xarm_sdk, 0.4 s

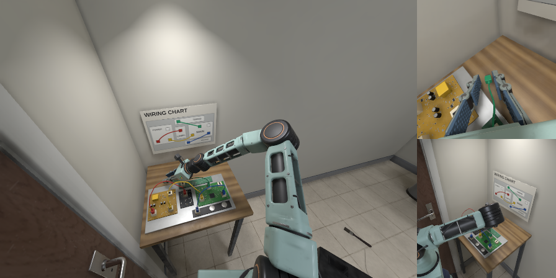R 519 371 55, 19 74 -65, 97 -23 1, 30. Base. Camera 7 135 718, 80 0 -60, 0 -100 0
arm.set_servo_cartesian([519.0, 371.0, 55.2, 178.8, -49.6, 77.4])
arm.set_gripper_position(185)
base.move(0.0, 0.0, 0.0)

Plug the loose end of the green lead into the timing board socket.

arm.set_servo_cartesian([522.9, 384.1, 31.8, 180.3, -48.1, 75.0])
base.move(-0.1, -0.1, 0.0)
